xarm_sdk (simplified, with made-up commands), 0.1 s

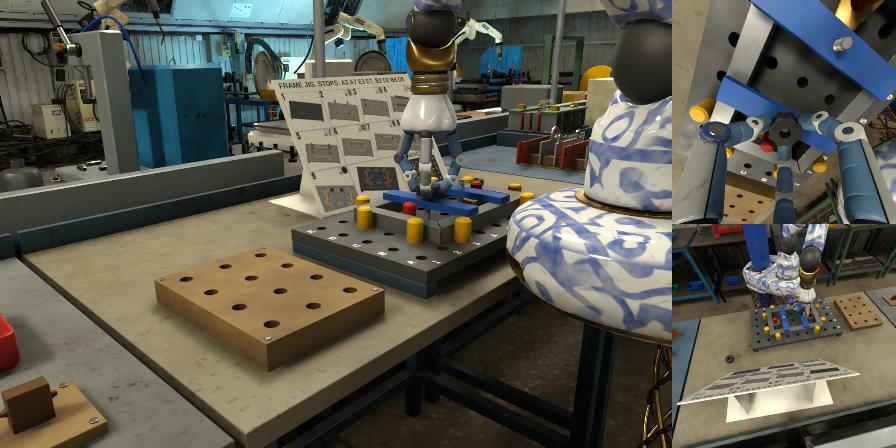R 294 -215 99, -1 0 -100, -72 70 1, 32, tips 0 -24 146, 22 14 146, -18 11 146. Base. Camera 432 638 298, 2 -96 -29, -100 -1 -2
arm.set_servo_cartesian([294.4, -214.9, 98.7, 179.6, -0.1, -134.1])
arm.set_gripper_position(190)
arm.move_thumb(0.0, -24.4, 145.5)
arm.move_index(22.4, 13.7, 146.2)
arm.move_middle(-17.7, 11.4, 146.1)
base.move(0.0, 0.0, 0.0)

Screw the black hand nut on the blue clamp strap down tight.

arm.set_servo_cartesian([293.5, -215.4, 98.5, 179.5, -0.1, -140.0])
arm.set_gripper_position(101)
arm.move_thumb(-1.0, -8.2, 138.4)
arm.move_index(-1.6, -1.2, 133.2)
arm.move_middle(6.4, 1.0, 132.6)
base.move(-0.1, 0.1, 0.0)
